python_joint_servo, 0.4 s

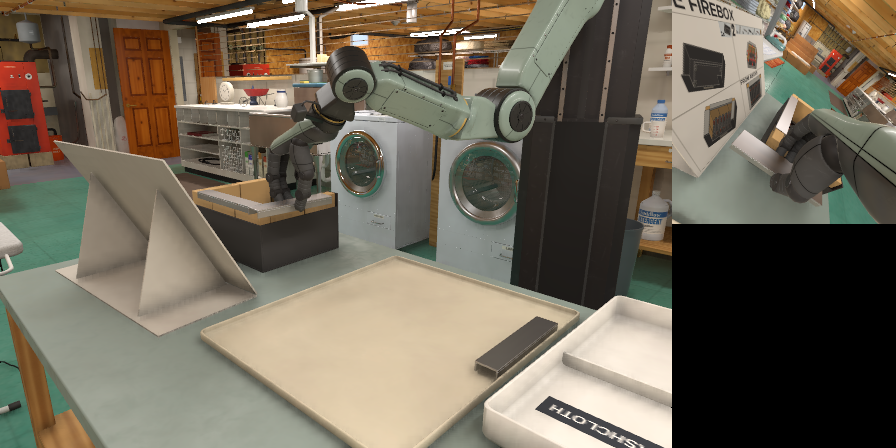R joints 35 28 82 -38 -94 66, 514 -458 155, 1 -6 -100, -33 -94 5, 27, tips 19 34 149, 30 79 150, 8 79 150, -13 51 67. Torso joints 785. Base. Camera 1277 37 370, -85 -45 -28, -46 89 -2
arm.servo_j([0.616, 0.488, 1.427, -0.664, -1.646, 1.160])
arm.gripper.move(0.027)
arm.move_thumb(0.019, 0.034, 0.149)
arm.move_index(0.030, 0.079, 0.150)
arm.move_middle(0.008, 0.079, 0.150)
arm.move_ring(-0.013, 0.051, 0.067)
torso.move(0.785)
base.move(0.000, 0.000, 0.000)

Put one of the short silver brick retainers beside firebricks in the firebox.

arm.servo_j([0.817, 0.523, 1.431, -0.621, -1.534, 0.996])
arm.gripper.move(0.012)
arm.move_thumb(0.023, 0.066, 0.137)
arm.move_index(0.028, 0.061, 0.144)
arm.move_middle(0.007, 0.063, 0.143)
